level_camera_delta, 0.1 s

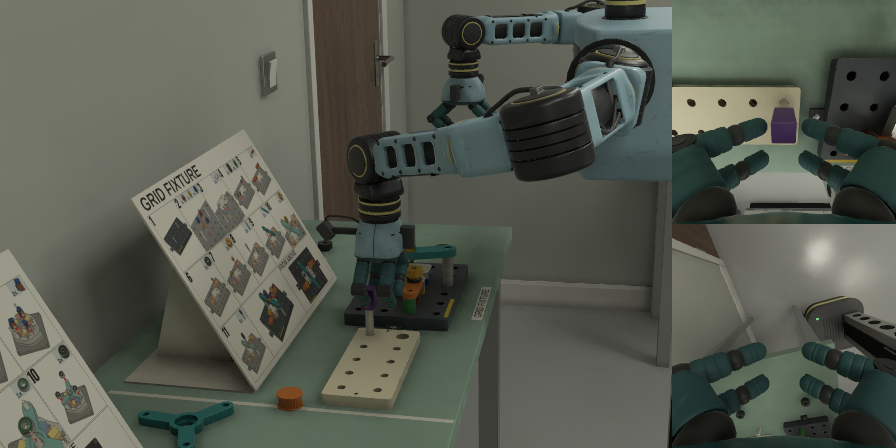R 240 446 1932, 0 100 0, 87 0 -49, 30, tips 19 -23 109, 19 23 109, -19 23 109, -19 -22 109. L 41 535 1291, -1 100 0, 26 0 97, 29, tips 19 23 109, 19 -22 109, -19 -22 109, -19 22 109. Base. Camera 596, -1 30 95, 100 5 0

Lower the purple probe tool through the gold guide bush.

R500500500t500500500i500500500m500499499r500500500 L500502500500500500485t500490500i500505500m500510500r500495500 B500500500
